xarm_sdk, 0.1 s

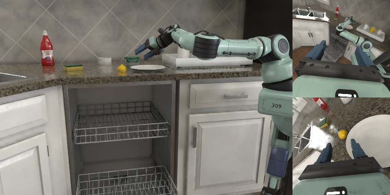R 58 -789 824, 4 -87 -48, -87 21 -45, 60. L 316 56 1069, -20 -94 -29, -98 21 -2, 94. Camera 1201 8 946, -80 -54 -25, -56 83 -1
right.set_servo_cartesian([57.8, -789.4, 824.0, -137.2, -48.7, -138.2])
right.set_gripper_position(541)
left.set_servo_cartesian([315.8, 55.8, 1069.3, -176.9, -73.2, -105.3])
left.set_gripper_position(850)

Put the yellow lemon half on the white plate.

right.set_servo_cartesian([57.3, -813.6, 820.6, -148.2, -51.3, -120.8])
right.set_gripper_position(587)
left.set_servo_cartesian([315.9, 55.8, 1069.5, -176.9, -73.1, -105.4])
